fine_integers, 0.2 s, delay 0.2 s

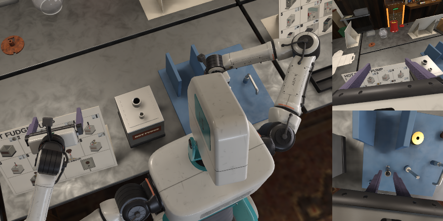R 378 -210 96, 0 0 -100, -7 -100 0, 42. L 404 352 387, 78 -16 -61, -20 -98 0, 128. Base. Camera -189 240 1460, 39 -18 -90, -42 -91 -1
37762,-20968,9638,31377,-1159,-22,4172,40433,35212,38651,27278,-2727,13423,12800,0,0,0

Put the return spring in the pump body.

37757,-21057,7380,31380,-1156,-9,4172,40405,35226,38671,27276,-2725,13424,12800,10,4,1
